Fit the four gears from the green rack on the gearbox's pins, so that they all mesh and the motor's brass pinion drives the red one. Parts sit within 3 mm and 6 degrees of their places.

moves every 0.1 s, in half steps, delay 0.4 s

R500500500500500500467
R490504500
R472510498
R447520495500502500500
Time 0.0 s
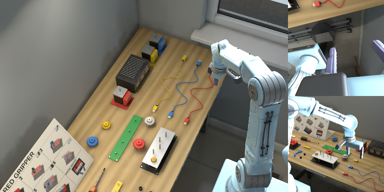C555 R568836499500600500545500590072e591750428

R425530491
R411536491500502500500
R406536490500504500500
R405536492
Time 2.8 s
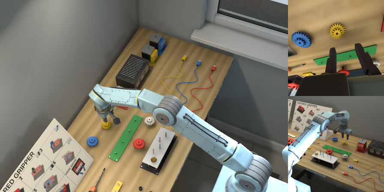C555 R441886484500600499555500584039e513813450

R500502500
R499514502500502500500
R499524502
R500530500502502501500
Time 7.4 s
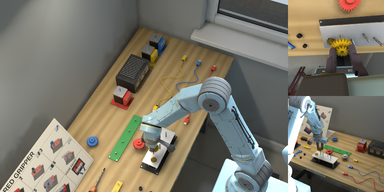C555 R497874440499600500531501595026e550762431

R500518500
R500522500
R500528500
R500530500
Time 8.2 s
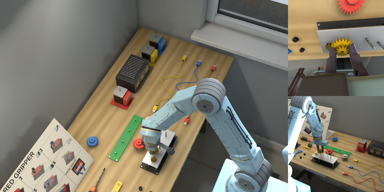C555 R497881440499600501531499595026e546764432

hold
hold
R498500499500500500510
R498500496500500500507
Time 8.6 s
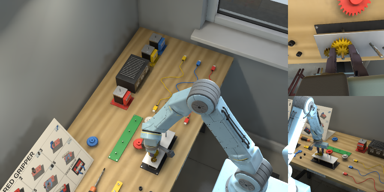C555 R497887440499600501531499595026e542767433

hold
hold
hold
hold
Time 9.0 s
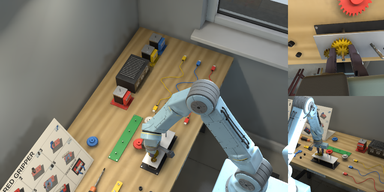C555 R497887440499600501531499595028e542768433

hold
R500486500
R500472500
R500460500
R496456502500498500506
R476462510500488500500
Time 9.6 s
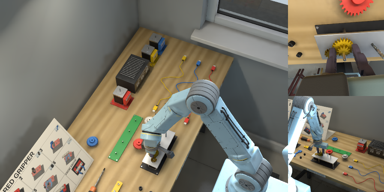C555 R496887439499600501531499595033e541768433

R453476518500478500500
R433494526500470500500
R422506528498464499500
R419510528498462499500
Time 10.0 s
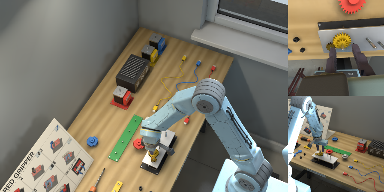C555 R496879439499600501530499595035e547764431

R418510530500462500500
R420510530502462501500
R419512531500464500500
R419512528500464500500
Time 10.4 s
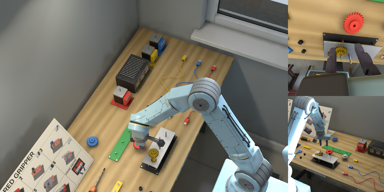C555 R483877444500600500509500600039e541769436

R419510528500462500500
R420510530500462500500
R419512531499464502500
R420512530499464502500
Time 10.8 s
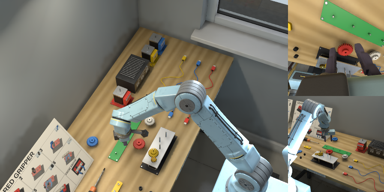C555 R464879451500600500480500598039e531781442

R423512529502464501500
R431518525502464501500
R445522520500464500500
R464524513500468500500
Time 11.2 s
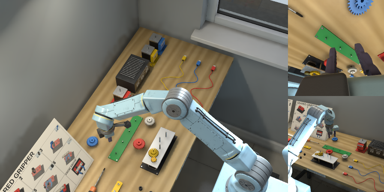C555 R446881457500600500453500588039e520796445

R482522505500478500500
R495512504502488501500
hold
hold
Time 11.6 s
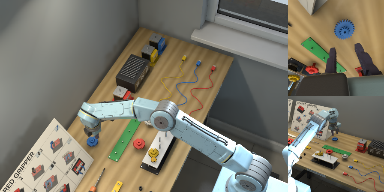C555 R431885462501600500430500572039e509816443

R497512493499500502500
R495526489
R497532490
R498530496
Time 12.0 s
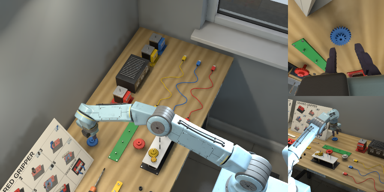C555 R429888463500600501423500563039e507821443

R498526499
R497524500
R497514500
R498506503
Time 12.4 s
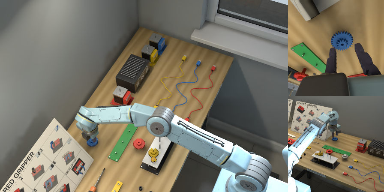C555 R429893461500600500423500563039e506823443

hold
hold
R500500500499500502461
hold
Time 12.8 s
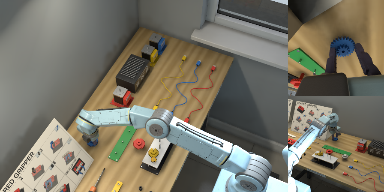C555 R428897461500600500423500563039e505826443

hold
hold
hold
hold
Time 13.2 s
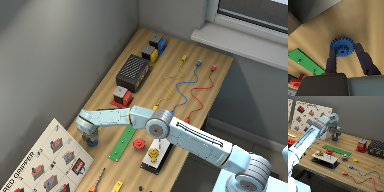C555 R428898461499600500423499563037e505826443

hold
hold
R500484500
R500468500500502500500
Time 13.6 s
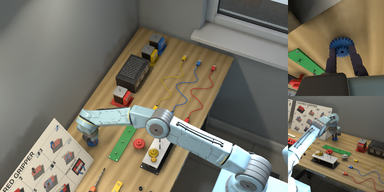C555 R428898462499600500423499563026e505826443

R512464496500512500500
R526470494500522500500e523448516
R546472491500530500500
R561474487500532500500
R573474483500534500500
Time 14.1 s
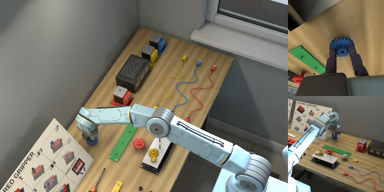C555 R429893461499600500425499566026e507821443

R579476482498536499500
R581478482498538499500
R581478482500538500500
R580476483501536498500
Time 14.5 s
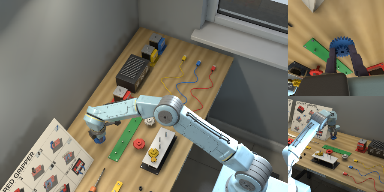C555 R439887459498600500441499580026e514808446

R580476483500536497500
R581476482498538499500
R581476482500538500500
R579478482500536500500e554446479
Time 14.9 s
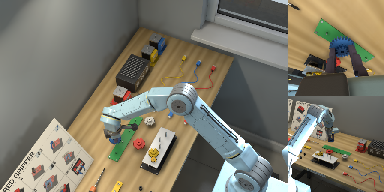C555 R457882455498600500466499594026e526790447

R579478482498538499500
R581476482498538499500
R580476480500536500500
R574480481500536500500
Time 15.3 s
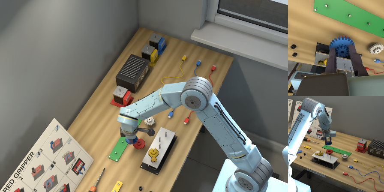C555 R476877452498600501494499600026e537775442

R565484485498536499500
R550490489498532499500
R535498493500522500500
R517508497500512500500
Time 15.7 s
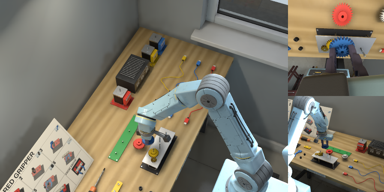C555 R493872448498600501523500597026e550764436

R506510499
R500508500
hold
hold
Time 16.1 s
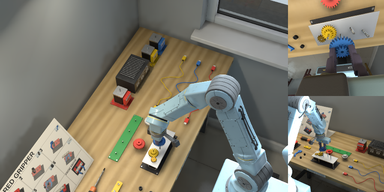C555 R503871446498600501543500590026e557759431

R499502502501500498500
R499508502
R500512500
R500514500
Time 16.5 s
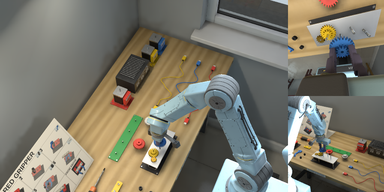C555 R504872446498600500544500590026e556759431

R500516500
R500520500
R500528500
R500532500
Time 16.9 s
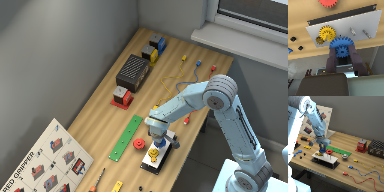C555 R504874446499600501544500590026e555760431

R500530500
R500524500
R499518502
R500514500
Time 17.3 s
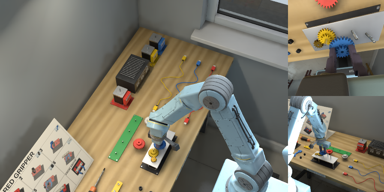C555 R503879446499600501544500590026e552762433

R500508500
hold
hold
R498500499500500500510
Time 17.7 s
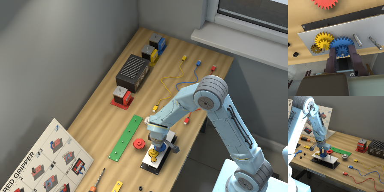C555 R503884446499600501544500590026e548765435

R498498496500500500507
hold
R500500500
hold
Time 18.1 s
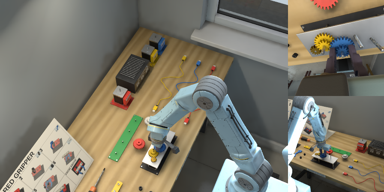C555 R503885446499600501544500590026e547765435

hold
hold
hold
R500490500
R500480500
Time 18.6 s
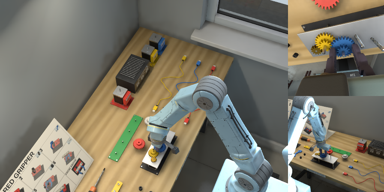C555 R503885446499600501544500590033e547765435

R500470500
R499466504500500500506
R493472527500504500500
R485482556498508499500
R477498582498510499500
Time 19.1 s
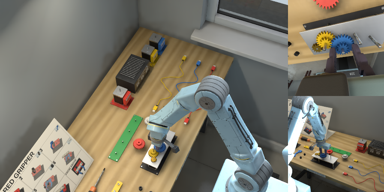C555 R503882446499600501544500590033e549764434

R475510595500510500500
R473516601500512500500
R473516601498512499500e483544562
R475520595498512499500e483548559
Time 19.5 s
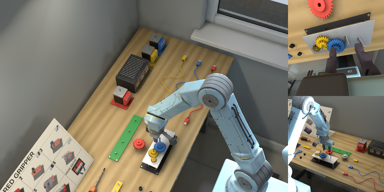C555 R501876454499600501547500588039e552763435

R479526578500512500500e482546546
R486528551503510500500e483536532
R493526527503506500500e487522518
R497514508500504500500e493510507
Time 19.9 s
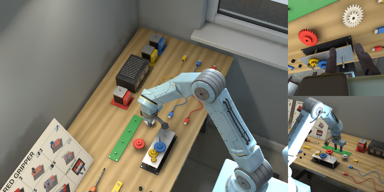C555 R494880476500600500555500584039e548771448

hold
hold
R500500500
R500502500
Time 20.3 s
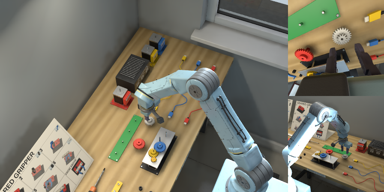C555 R492885486501600500560499580039e544779455

R498514503502500501500
R497526505
R498532503500500503500
R499530502
R500526503
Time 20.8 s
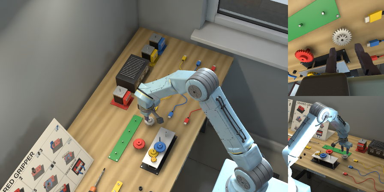C555 R492886486501600500560500580039e544780456

R500522503
R503514502
R503506502
hold
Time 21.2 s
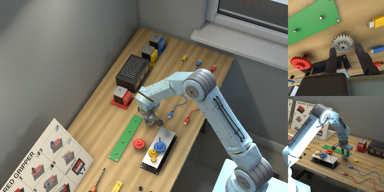C555 R491893487499600501560500580039e542783458

R499500502500500500461
hold
R500500500
hold
